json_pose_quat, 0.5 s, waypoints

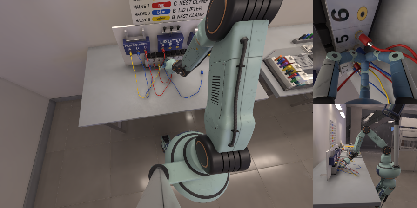R 568 53 41, 70 31 -65, -72 27 -64, 0, tips 0 -6 130, 8 5 133, -7 4 133. Base. Head -9 68. Camera 25 201 661, 37 -6 -93, -16 -99 0
{"arm": {"position": [0.568, 0.053, 0.041], "rotation": [0.402, -0.590, 0.689, -0.122], "gripper": 0.000, "thumb": [0.000, -0.006, 0.130], "index": [0.008, 0.005, 0.133], "middle": [-0.007, 0.004, 0.133]}, "base": [0.000, 0.000, 0.000], "head": [-0.160, 1.189]}

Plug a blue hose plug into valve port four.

{"arm": {"position": [0.576, 0.054, 0.041], "rotation": [0.404, -0.590, 0.689, -0.124], "thumb": [0.000, -0.002, 0.127], "index": [-0.007, -0.004, 0.122], "middle": [0.008, -0.004, 0.122]}}
